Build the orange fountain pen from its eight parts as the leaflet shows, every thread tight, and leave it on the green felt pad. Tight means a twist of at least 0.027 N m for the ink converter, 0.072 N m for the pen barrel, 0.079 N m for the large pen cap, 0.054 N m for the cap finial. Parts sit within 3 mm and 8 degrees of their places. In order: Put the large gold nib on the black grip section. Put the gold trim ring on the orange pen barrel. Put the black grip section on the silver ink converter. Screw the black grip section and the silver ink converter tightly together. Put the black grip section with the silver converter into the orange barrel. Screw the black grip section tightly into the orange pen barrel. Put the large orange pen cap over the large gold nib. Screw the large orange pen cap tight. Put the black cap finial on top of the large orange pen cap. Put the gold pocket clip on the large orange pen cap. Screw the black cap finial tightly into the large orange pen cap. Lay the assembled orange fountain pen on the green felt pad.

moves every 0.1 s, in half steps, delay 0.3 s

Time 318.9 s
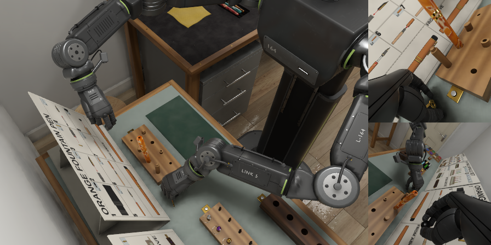C554 R446679382500600500558500419009t512530604i519551605m505551605r492536547l482535543e474632458 L490724351496600494595506530014t515480605i513443605m505463562r491466555l482467550e584672332

Lt495500500
Lt496500500
hold
L504502498t497500500
hold
L503500495t498500500
hold
L502500497
Lt499501500
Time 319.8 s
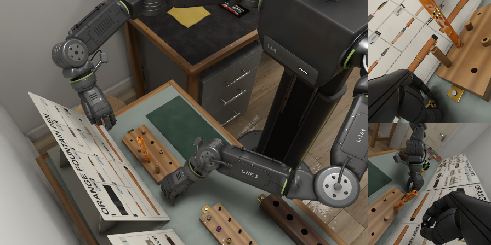C554 R446679381500600500558500419009t512530604i519551605m505551605r492536547l482535543e474632458 L490725351496600494595506530013t511478605i513443605m505463562r491466555l482467550e584672332

hold
hold
Lt500501500
hold
hold
Lt501501500
L502502501
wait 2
Lt501499500i500502500
Lt501496500i500505500
hold
Li500504500
Lt501496500
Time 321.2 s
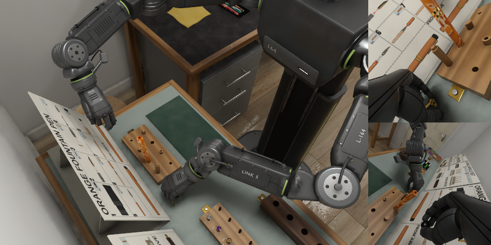C554 R446679381500600500558500419009t512530604i519551605m505551605r492536547l482535543e474632458 L490725351496600493595506530012t511478604i513443605m505463562r491466555l482467550e584672332

Lt501498500i500502500
Lt501496499i500503499m500500499r500500499l501500499
Li500503499m500500498r500500498l501500498
hold
Lm500500498
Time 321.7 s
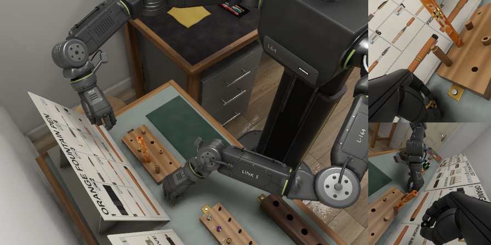C554 R446679381500600500558500419009t512530604i519551605m505551605r492536547l482535543e474632458 L490725351496600494595506530008t511477605i513448605m505463562r491466555l482467550e584672332

Lr500500499
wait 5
L502500501
L502498501
L500496500
L500494500
hold
hold
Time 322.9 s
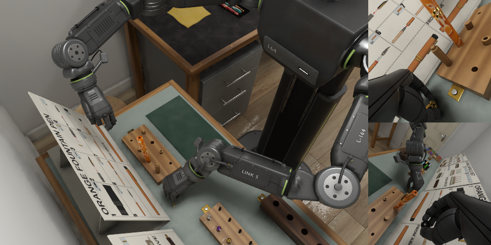C554 R446679381500600500558500419009t512530604i519551605m505551605r492536547l482535543e474632458 L490725351496600494595506530007t511476604i513450605m505463560r491466553l482467548e584672332

hold
hold
hold
hold
L503496502
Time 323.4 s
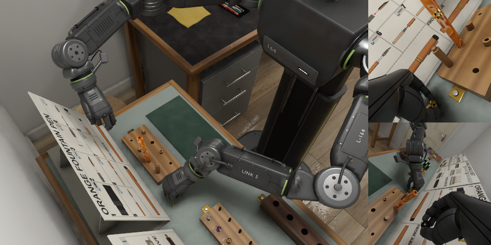C554 R446679381500600500558500419009t512530604i519551605m505551605r492536547l482535543e474632458 L490724351496600493595506530006t512476604i513450605m505463560r491466553l482467548e584672332

L503494502
L503492502
hold
hold
hold
hold
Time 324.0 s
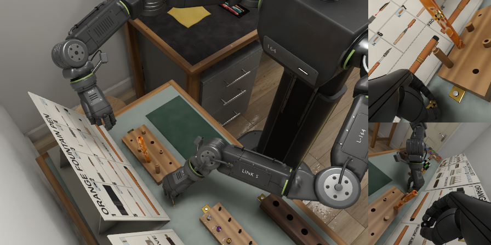C554 R446679381500600500558500419009t512530604i519551605m505551605r492536547l482535543e474632458 L490723351496600493595506530006t512476604i513450605m505463560r491466553l482467548e584672332

L503498499
L503496499
L503494499
Rt501509497m500494497 L502494501
L502494501
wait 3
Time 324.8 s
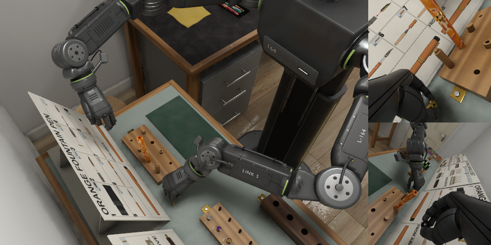C554 R446679381500600500558500419009t512530604i519551605m505551605r492536547l482535543e474632458 L490723351496600493595506530006t512476604i513450605m505463560r491466553l482467548e584672331

L503488499506500501500
L503478499512500502500
L501466498519500504500
L501458498523500504500
L501456498525498505500
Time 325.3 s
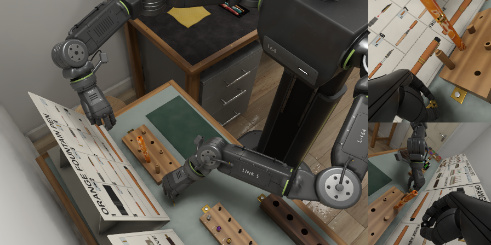C554 R446679381500600500558500419009t512529604i519551605m505550604r492536547l482535543e474632458 L490722351496600495595506530006t512476604i513450605m505463560r491466553l482467548e584672331

L500456500529498505500
L497458501534498505500t500498500i501503499
L496456502538500506500
L495454504542500508500
L495452504546498508500
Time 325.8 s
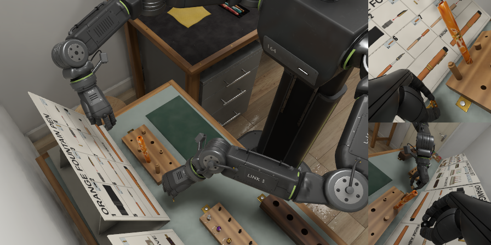C554 R446679381500600500558500419009t512529604i519551605m505550604r492536547l482535543e474632458 L490714351493599511595503532006t512475604i513450605m505463560r491466553l482467548e587669329

L494450506548498509500
L493450508548498509500
L493450508548498509500e506496497
L493452508548498509500
L492452507548498509500
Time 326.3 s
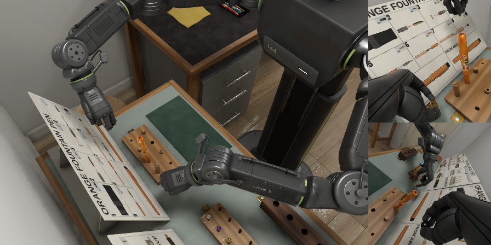C554 R446679381500600500558500419009t512529604i519551605m505550604r492536547l482535543e474632458 L488705353488592539595498533006t512476604i514450605m505463559r491466553l482467548e590668327

L492454507550498510500
L489454507550500510500
L487456511548500509500
L483454513548498509500
L477454519548498509500
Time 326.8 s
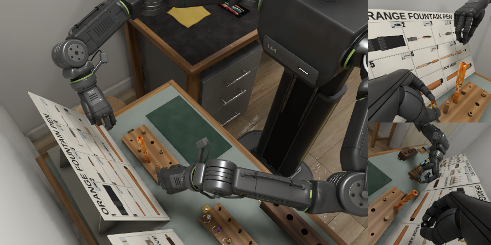C554 R446679381500600500558500419009t512529604i519551605m505550604r492536547l482535543e474632458 L486696355483574565594493532006t512476604i514450605m505463559r491466553l482467548e591668327

L469450526548498509500t501497499i500501500
L463450529548498509500
L455450534546498508500
L452454535543498509500
L455460534540498507500
